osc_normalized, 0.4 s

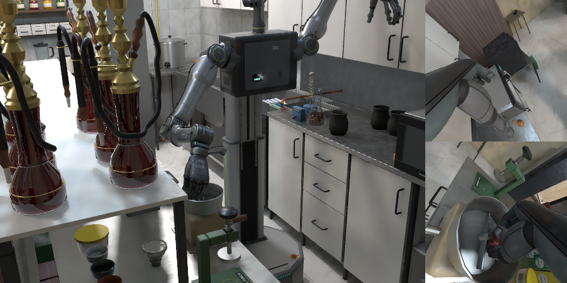R 670 -625 1026, -8 -26 -96, 95 -30 0, 16, tips 18 33 147, 18 80 149, 8 54 75, -12 51 67, -26 50 61. L 444 406 1588, 0 0 -100, -100 0 0, 114, tips 18 13 147, 25 -124 148, 5 -124 149, -15 -125 145, -33 -123 122. Camera 2057 -1170 1775, -86 39 -33, 42 91 -3

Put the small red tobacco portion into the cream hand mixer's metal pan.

[0.004, -0.006, 0.135, 0.000, 0.000, 0.000, 0.68, -0.001, -0.049, 0.008, -0.004, 0.042, 0.006, 0.000, 0.000, 0.000, 0.000, 0.000, 0.000, 0.000, 0.000, 0.000, 0.000, 0.000, 0.000, 0.000, 0.000, 0.000, -1.00, 0.000, 0.000, 0.000, 0.000, 0.000, 0.000, 0.000, 0.000, 0.000, 0.000, 0.000, 0.000, 0.000, 0.000, 0.000]
